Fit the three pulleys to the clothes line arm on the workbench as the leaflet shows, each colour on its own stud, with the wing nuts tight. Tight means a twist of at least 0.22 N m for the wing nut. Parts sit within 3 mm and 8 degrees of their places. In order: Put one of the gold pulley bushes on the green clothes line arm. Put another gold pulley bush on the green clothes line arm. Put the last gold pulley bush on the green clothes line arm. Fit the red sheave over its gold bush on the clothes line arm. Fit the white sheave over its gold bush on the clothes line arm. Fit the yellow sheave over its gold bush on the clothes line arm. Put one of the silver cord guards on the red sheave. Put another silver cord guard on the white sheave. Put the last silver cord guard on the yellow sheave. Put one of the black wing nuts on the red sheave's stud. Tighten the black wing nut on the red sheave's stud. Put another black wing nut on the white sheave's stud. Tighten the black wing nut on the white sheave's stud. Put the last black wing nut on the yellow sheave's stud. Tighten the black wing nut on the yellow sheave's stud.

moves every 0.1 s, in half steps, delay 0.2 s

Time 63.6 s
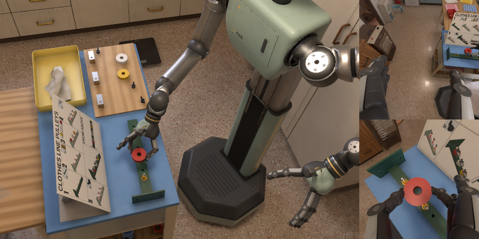C556 R489831421474576441406494534046t500464645i523579645m500527646r477578645e544793537 L591740348432568473469508595126t500576645i523426647m500426647r477426647e695665414

R514522463499488498500
R506528488
R501518502e491498505
R501506504498500501500e491500505
hold
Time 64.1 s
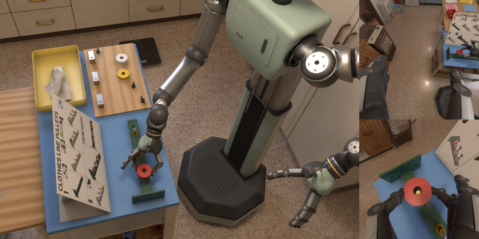C556 R492836413479576439404495526046t500464645i523579645m500527646r477578645e541792530 L591740348432568473470508595126t500576645i523426647m500426647r477426647e695665414

hold
R500502503497500497500
R498508504495500494500
R498512504
R500516503497500500500
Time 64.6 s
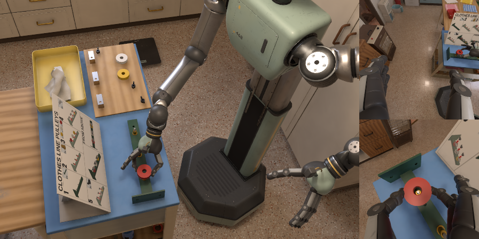C556 R491837413481576437404497526046t500464645i523579645m500527646r477578645e541792530 L591740348432568473469508595126t500576645i523426647m500426647r477426647e695665414

R500518503
R501522504
R500526503
R500528503
R500526503
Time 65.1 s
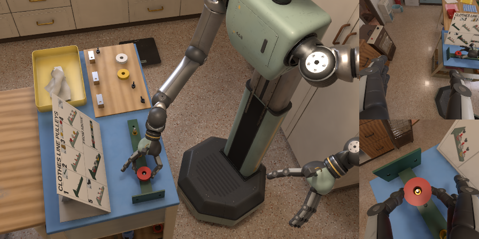C556 R491844414481575437404498526046t500464645i523579645m500527646r477578645e541792531 L591740348432568473469508595126t500576645i523426647m500426647r477426647e695665414

R500526503t500512498i500499500m500482495
R500514503t500504500m500494499
R500504503t500499500i500501500m500500501
R500502503i500501500m500501500
Rt500499500
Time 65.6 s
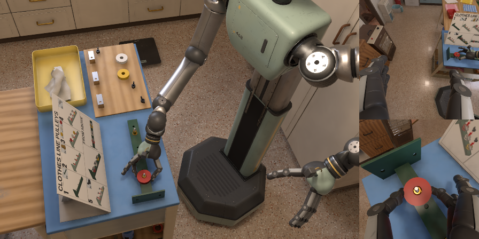C556 R491848413481575436404498526049t500462645i523579645m500528647r477578645e541792530 L591740348432568473469508595126t500576645i523426647m500426647r477426647e695665414

Rm500501500
Rt500497500m500503500
Rt500493500i500507496m500509500r500508496
Rt500490500i500513493m500515500r500514492
Rt500491500i500517489m500512500r500514492
Rt500496500i500515489m500506500r500513491
Rt500501500i500509493r500512491
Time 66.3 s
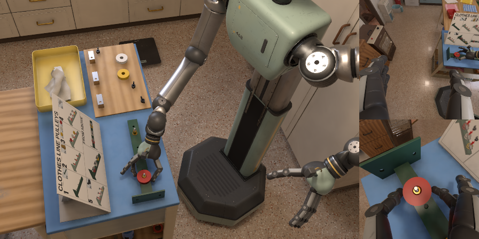C556 R491849413481575437404498526070t500454645i523592638m500541647r477589639e541792530 L591740348432568473470508595126t500576645i523426647m500426647r477426647e695665414

R503484503t500503500i500509493r500510492
R503466503t500504500i500507494
R501440507r500504497
R499418514i500504497e501500504
R495424538500508500500e509504524
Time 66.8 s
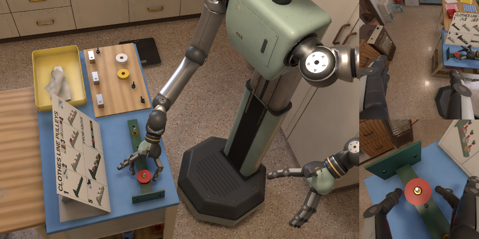C556 R491842414481575436404498526070t500455645i523600632m500542647r477602630e542792531 L591740348432568473470508595126t500576645i523426647m500426647r477426647e695665414

R488452571500522500500e523508551
R485476597502530499500i500501499e531508573
R481488608500532500500e528502583
R483496609500532500500e525496585
R481500608500532500500e523492582
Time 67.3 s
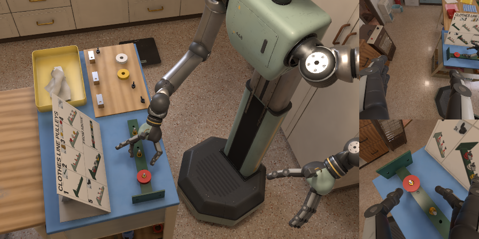C556 R488830430471575441409498542069t500456645i523603629m500542647r477603629e548794546 L591740348432568473470508595126t500576645i523426647m500426647r477426647e695665414

R480498606500532500500e520488579
R482498605501530502500e519484577
R482498605501530502500e518482573
R480498606500532500500e518480567
R480498606500532500500e519478562
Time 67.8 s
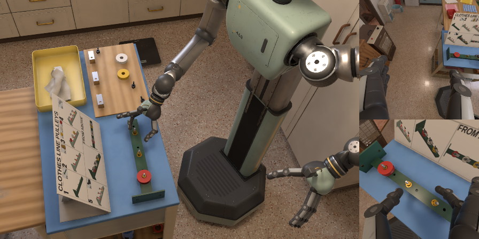C556 R483830459455576452425497566069t500456645i523603629m500542647r477603629e555790567 L591740348432568473470508595126t500576645i523426647m500426647r477426647e695665414

R482500605501532502500e521476558
R482500605501532502500e522476552
R479498604501530502500t500499500m500501500e522476546
R479498607500532500500e525476544
R479498604502532499500e525476537
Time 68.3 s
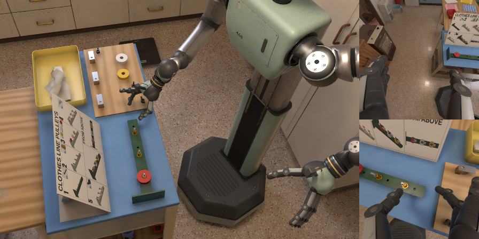C556 R478830491442576470450497587069t500456645i523602629m500542647r477603629e562784582 L591740348432568473470508595126t500576645i523426647m500426647r477426647e695665414

R481498603503532500500e524476532
R479500604501532502500e525478531
R479500607501532502500e528478529
R479498604501530502500e526480523
R481498603500530500500e525482518
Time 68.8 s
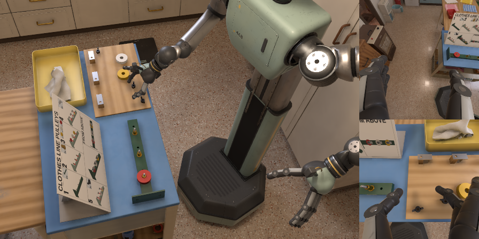C556 R473830517436576487475496597070t500455645i523602629m500543647r477603629e569777592 L591740348432568473470508595126t500576645i523426647m500426647r477426647e695665414

R479500604502532499500e524486514
R479500604502532499500e520488509
R479500607501532502500t500499500e521490506
R477498606501532502500m500501500e521494501
R479498604500532500500e517498496
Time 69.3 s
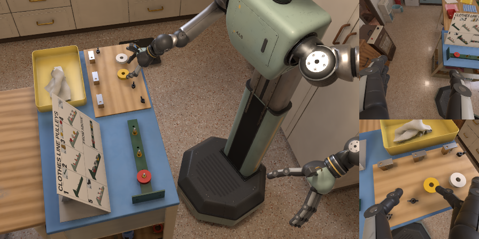C556 R468830548435576508507495600070t500455645i523602629m500543647r477603629e576773595 L591740348432568473470508595126t500576645i523426647m500426647r477426647e695665414

R480502599502532499500e509502492
R480510590503530500500e502508490
R484526569501522502500e498508491
R491546540500510500500e497508493
R495550519e493506495
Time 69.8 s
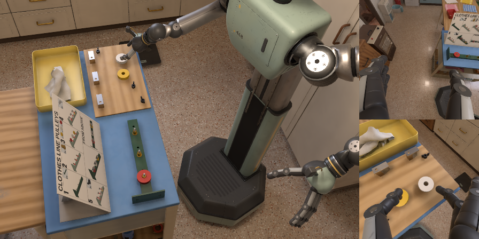C556 R463832573440576525533495594071t500455645i523602629m500544647r477603629e579774593 L591740348432568473470508595126t500576645i523426647m500426647r477426647e695665414

R498546507
R500526503
R502510499
R502502499
hold
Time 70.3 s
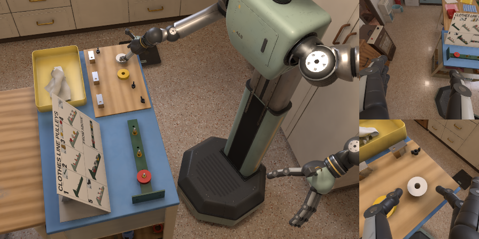C556 R463841575440576526534495594071t500455645i523602629m500544647r477603629e578776591 L591740348432568473470508595126t500576645i523426647m500426647r477426647e695665414

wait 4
R500500500
hold
hold
R488510504
R479522506
R475532507
R478536505
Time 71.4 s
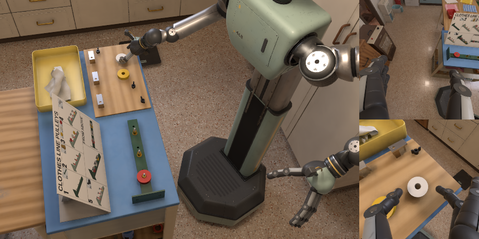C556 R460845576440576526534494594071t500455645i523602629m500544647r477603629e576777590 L591740348432568473470508595126t500576645i523426647m500426647r477426647e695665414

R487534503e482508494
R497528503t500502500m500498500e489502499
R500516503t500505500m500495500
hold
R501502502t500505500m500495500
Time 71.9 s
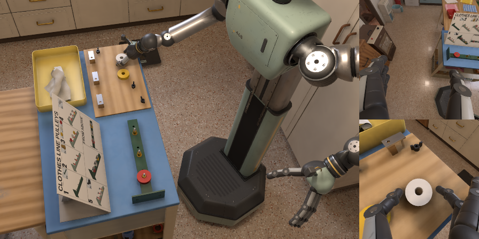C556 R457852576440576526534495594069t500456645i523602629m500542647r477603629e572779588 L591740348432568473470508595126t500576645i523426647m500426647r477426647e695665414

R501502502t500505500m500495500
Rt500505500m500495500
Rt500505500m500495500
Rt500505500m500495500
Rt500505500m500495500
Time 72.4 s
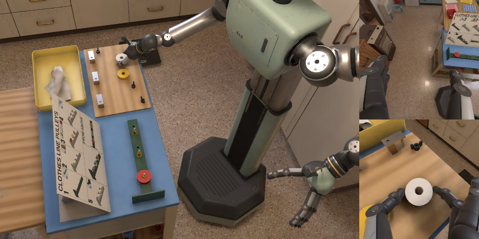C556 R458852576440576526534495594056t500461645i523602629m500534647r477603629e572779588 L591740348432568473469508595126t500576645i523426647m500426647r477426647e695665414

Rt500501500m500499500
Rt500506499i500498502m500491498r500499501
Rt500513498i500494505m500481495r500496504
Rt500518497m500474493r500492506
Ri500494505m500476494r500492506
Rt500519496i500494505m500476493r500494505
R500500503i500494505r500493505
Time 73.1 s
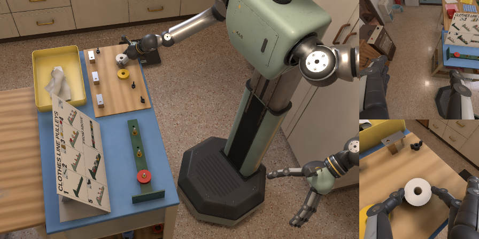C556 R458852576440576526534495594051t500462645i523597634m500531646r477596635e572779588 L591740348432568473470508595126t500576645i523426647m500426647r477426647e695665414

R500484503i500493505r500493504
R500464500r500493504
R500436497m500475493r500493504
R502416496i500497502r500493504e511486517
R508416475500494500500e509484518
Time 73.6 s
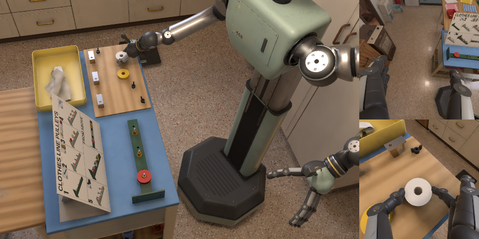C556 R458844576440576526534495594050t500463645i523589640m500531646r477587641e574778589 L591740348432568473470508595126t500576645i523426647m500426647r477426647e695665414

R513428449500486500500i500497502r500495503e507488515
R516458425500480500500t500517497i500499501m500476493r500496502e499490514
R520486410500474500500e487490516
R523498401500472500500e479492515
R523500401500472500500i500501499e473498509
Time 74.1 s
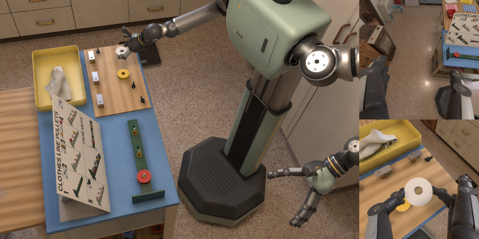C556 R461829558437576516518494598046t500466644i523587641m500530646r477579645e574774594 L591740348432568473469508595126t500576645i523426647m500426647r477426647e695665414

R522500400500472500500e468502502
R523502401500472500500e468506495
R522502400500472500500e466512489
R523500401500472500500e466516484
R522500403500474500500e470518478
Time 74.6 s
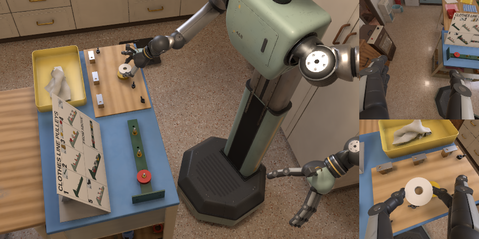C556 R467830533435576501494494600046t500466644i523584643m500530646r477579645e566775594 L591740348432568473469508595126t500576645i523426647m500426647r477426647e695665414

R523500401500474500500e470520473
R523500401500472500500e472522469
R523500401499472498500e475524466
R523500404499474498500e477524462
R523502401500472500500e476524458
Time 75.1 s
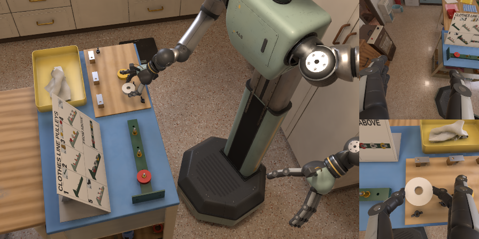C556 R472830505437576485470494595046t500466645i523584643m500530646r477579645e557781587 L591740348432568473470508595126t500576645i523426647m500426647r477426647e695665414

R523502401500472500500e478522454
R523500401499472498500e481522451
R522500403499472498500e484520451
R522498403500472500500
R523498404500474500500
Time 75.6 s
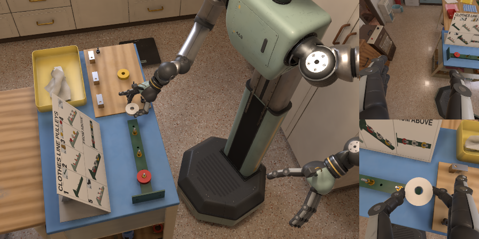C556 R478830475444576468444494583046t500466645i523584643m500530646r477579645e551787574 L591740348432568473469508595126t500576645i523426647m500426647r477426647e695665414

R523500404499474498500
R523500404499472498500
R522500403499472498500e492514437
R519504415500476500500e492510442
R516512433500480500500e499508452
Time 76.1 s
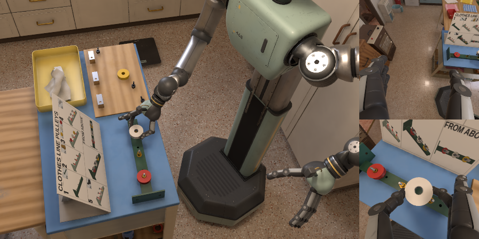C556 R484831447454576455425494566046t500466645i523584643m500530646r477579645e548792557 L591740348432568473469508595126t500576645i523426647m500426647r477426647e695665414

R511522460497486500500e505506471
R504526489
R500518503
R499506506
hold
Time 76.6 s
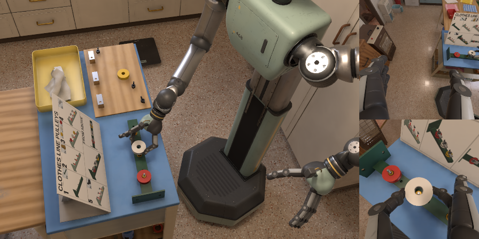C556 R485836440457576451420494560046t500466645i523584643m500530646r477579645e548793550 L591740348432568473469508595126t500576645i523426647m500426647r477426647e695665414

hold
hold
hold
hold
R501496504
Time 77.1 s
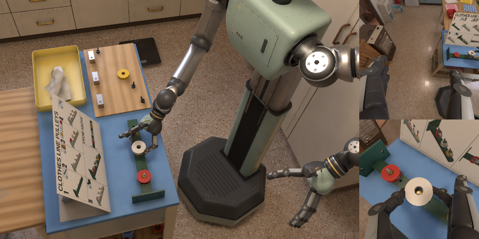C556 R486836440457576451420494560046t500466645i523584643m500530646r477579645e548793550 L591740348432568473470508595126t500576645i523426647m500426647r477426647e695665414

hold
hold
hold
R503504503496500501500
R503508503492500499500
R503510503492500499500
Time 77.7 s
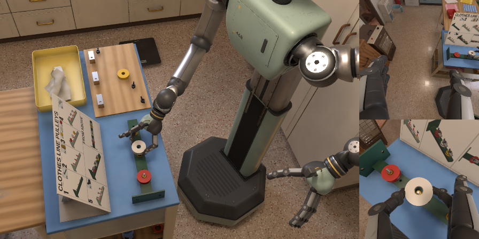C556 R486836440457575450420495560046t500466645i523584643m500530646r477579645e548793551 L591740348432568473469508595126t500576645i523426647m500426647r477426647e695665414

R503512503
R501516504
R500516503
R500520503
R500522503
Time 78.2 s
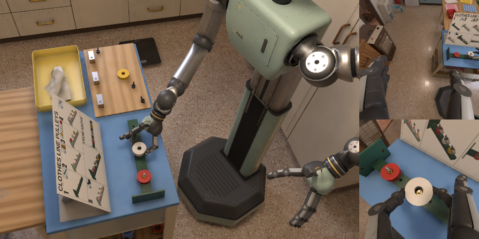C556 R486840440458574447420497561046t500466645i523584643m500530646r477579645e550793552 L591740348432568473470508595126t500576645i523426647m500426647r477426647e695665414

R500524503
R501524504
R501522504
R500520503t500512498i500504498m500481495r500499500
R500514503t500504500i500501499m500493499
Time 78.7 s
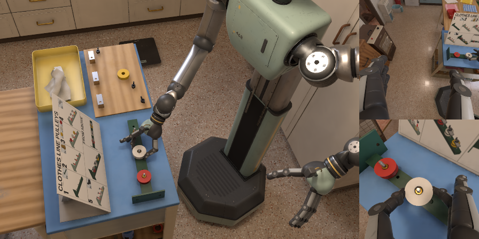C556 R486847440458574447420497561046t500466645i523584643m500530646r477579645e551794551 L591740348432568473470508595126t500576645i523426647m500426647r477426647e695665414

Rt500499500i500499500m500501500r500501500
Ri500499501r500501500
R500502503t500499500
Rt500499500m500500499
Rt500497500i500502499m500503500r500504498
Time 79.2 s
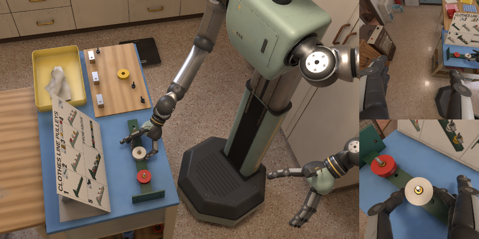C556 R486849440458574447420498561051t500464645i523585643m500532647r477579645e551794551 L591740348432568473469508595126t500576645i523426647m500426647r477426647e695665414

Rt500493500i500508495m500508500r500510494
Rt500489500i500512491m500512500r500514492
R501498502t500491500i500509494m500509500r500514492
Rt500496500i500511491m500504500r500513491
Rt500501500r500509493
R501486502t500502500i500508493r500507494
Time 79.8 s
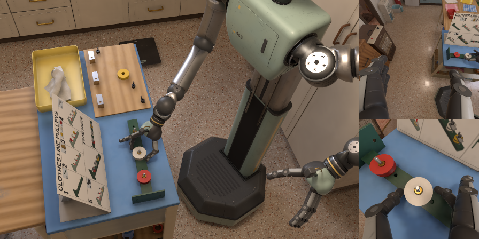C556 R486849440458574447420497561070t500455645i523594636m500543646r477596635e551794550 L591740348432568473470508595126t500576645i523426647m500426647r477426647e695665414

R501470502r500504497e494498505
R499446506r500503497e492498509
R498422510r500502498e494498512
R496424534500508500500
R490444564502518499500
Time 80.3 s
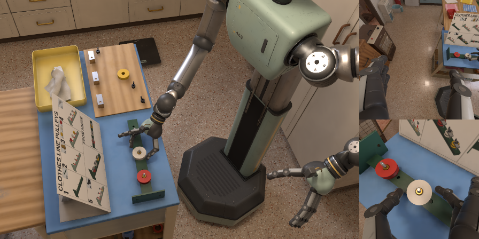C556 R486838441457574447421497561069t500456645i523602630m500542647r477601630e550793553 L591740348432568473470508595126t500576645i523426647m500426647r477426647e695665414

R486468588502524499500
R484486598500526500500e509486562
R482496605500528500500e506482565
R481498603502528499500t500499500e509480559
R482500599502528499500m500501500
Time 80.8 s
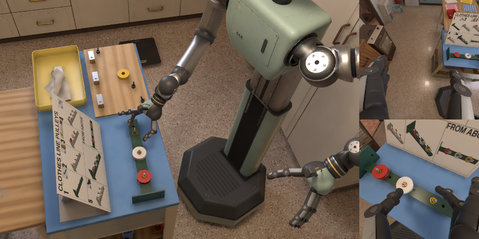C556 R482830463448574458435497576069t500456645i523602629m500542647r477603629e554790567 L591740348432568473470508595126t500576645i523426647m500426647r477426647e695665414

R481500603503528500500
R482498602503528500500
R482498602502528499500e515478547
R481500600500528500500e514476546
R479500602501528502500
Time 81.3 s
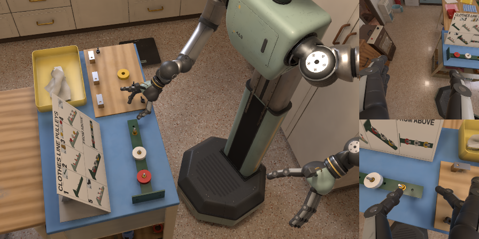C556 R478830488441576473455497589070t500456645i523602629m500543647r477603629e559784581 L591740348432568473470508595126t500576645i523426647m500426647r477426647e695665414

R479498602502528499500
R479498602502528499500
R481500600502528499500t500499500e521476532
R481500603503528500500e521476532
R481498603503528500500e524478527
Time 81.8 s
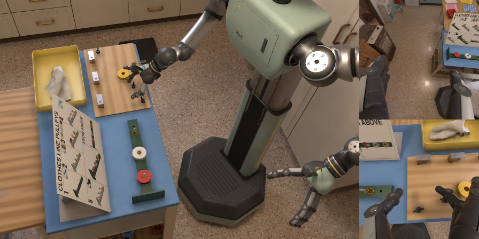C556 R473830516436576490479496598070t500456645i523602629m500543646r477603629e566778591 L591740348432568473470508595126t500576645i523426647m500426647r477426647e695665414

R481498600502528499500e526482520
R481502598502528499500m500501500e526486513
R482510589502526499500e521494504
R486526565500520500500e516500497
R491546540
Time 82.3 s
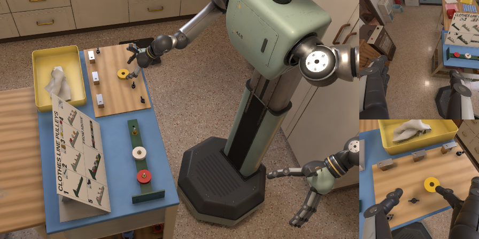C556 R468830543437577507505495600071t500455645i523602629m500543647r477603629e573774595 L591740348432568473470508595126t500576645i523426647m500426647r477426647e695665414

R497550518
R498544507
R498528501
R500512500
hold
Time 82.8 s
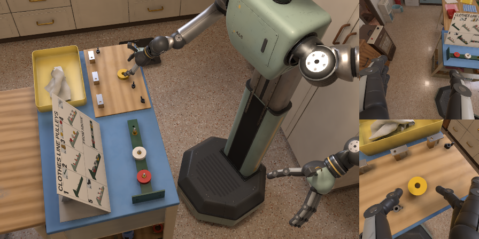C556 R467841551437577512512495599071t500455645i523602629m500544646r477603629e575775593 L591740348432568473470508595126t500576645i523426647m500426647r477426647e695665414

hold
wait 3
R500502500
hold
hold
R498500501
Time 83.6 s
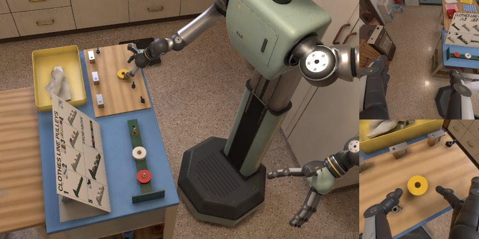C556 R467842550437577511512495599071t500455645i523602629m500544646r477603629e574776592 L591740348432568473470508595126t500576645i523426647m500426647r477426647e695665414

R488510502
R478520502
R476530502e477512490
R478536502
R486534501
R496528501t500502500m500498500
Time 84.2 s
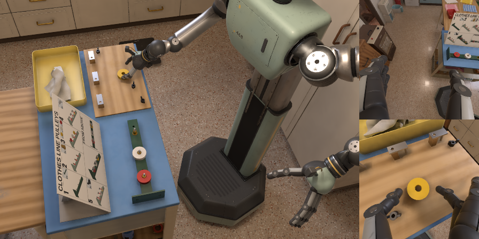C556 R462848551437577512512495599071t500455645i523602629m500544646r477603629e570778590 L591740348432568473470508595126t500576645i523426647m500426647r477426647e695665414

R501516502t500505500m500495500
R501506502
R501502502502500499500t500505500m500495500
Rt500505500m500495500
Rt500505500m500495500
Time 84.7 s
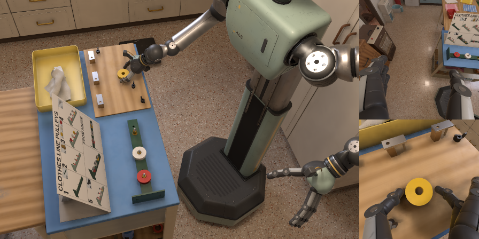C556 R461852550437577511512495599065t500457645i523602629m500540646r477603629e570779588 L591740348432568473469508595126t500576645i523426647m500426647r477426647e695665414

Rt500505500m500495500
Rt500505500m500495500
Rt500505500m500495500
Rt500501500m500499500
Rt500507499i500498502m500490498r500498502
Rt500513498i500494505m500481495r500494505
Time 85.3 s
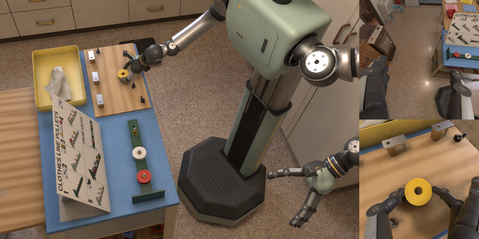C556 R461852550437577511511495599056t500461645i523602629m500534647r477603629e570779588 L591740348432568473470508595126t500576645i523426647m500426647r477426647e695665414

Rt500518497m500475493
Ri500494505r500494505
Rt500519496i500494505m500476493r500494505
R501500504i500493505r500494505
R501486504r500493505
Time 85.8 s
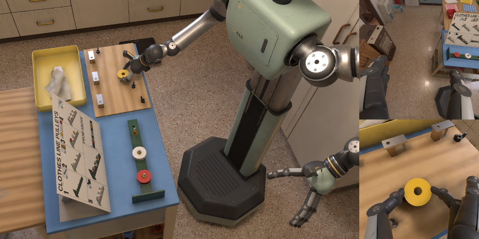C556 R461852550437577511512495599050t500463645i523595636m500530646r477595636e570779588 L591740348432568473470508595126t500576645i523426647m500426647r477426647e695665414

R500466503i500495504
R500436500i500494504e502484519
R502418496i500494504r500497502e503482523
R506416479500494500500i500497502r500496502e501486520
R510430461500486500500e499490514
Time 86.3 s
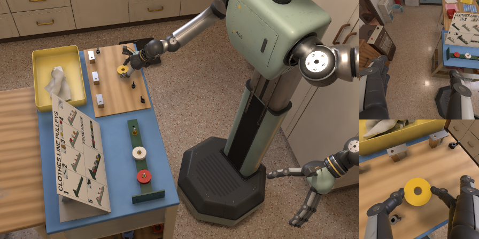C556 R462837550437577511511494599050t500463645i523586642m500531646r477588640e571777592 L591740348432568473470508595126t500576645i523426647m500426647r477426647e695665414

R514458437500476500500e493494508
R517482419500468500500r500497502e490498503
R521496411500464500500r500496502e486504499
R523500407500464500500e482508494
R521500406500464500500r500499501e480510491
